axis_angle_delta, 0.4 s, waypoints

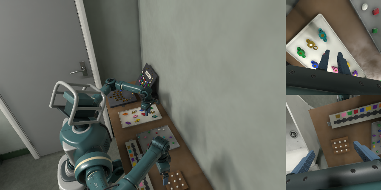R 353 -326 237, 0 0 -100, 0 100 0, 110. L 481 244 66, 0 0 -100, -79 -61 0, 23. Base. Camera 157 -792 1124, 21 75 -63, 95 -31 -5

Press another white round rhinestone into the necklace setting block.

right position: 0.0 0.0 0.0
left position: 4.1 -14.1 -1.2; rotation: -0.02 -0.03 -1.00 17.8
base: 0.0 0.0 0.0
